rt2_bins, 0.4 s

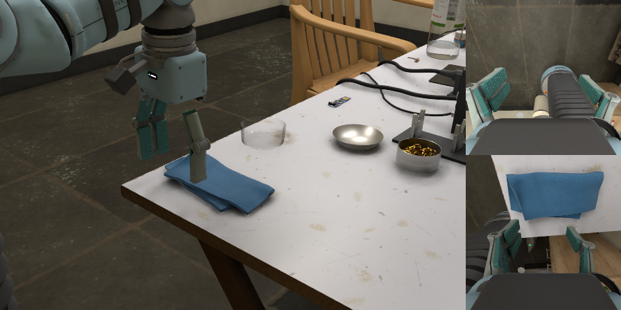R 336 -359 52, 0 0 -100, -9 -100 0, 84. L 552 212 261, 0 0 -100, 0 -100 0, 120. Camera -106 -857 395, 66 59 -45, 67 -74 0

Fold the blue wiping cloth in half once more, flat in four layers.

0 125 121 129 127 128 134 72 128 128 128 128 128 128 0
